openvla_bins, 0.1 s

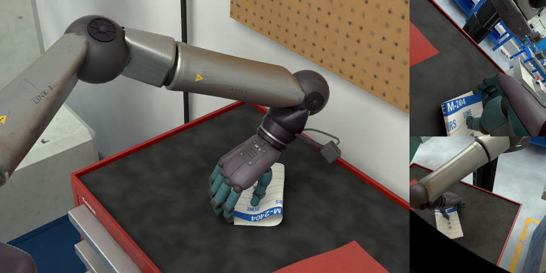R 66 127 1001, -9 74 67, -81 34 -48, 46, tips 15 16 124, 21 77 125, 4 77 125, -13 72 122, -28 74 109. Camera 720, 1 -80 -60

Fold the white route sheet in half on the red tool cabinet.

128 128 128 125 124 130 119 128 128 128 128 128 128 128 128 128 128 130 128 128 130 128
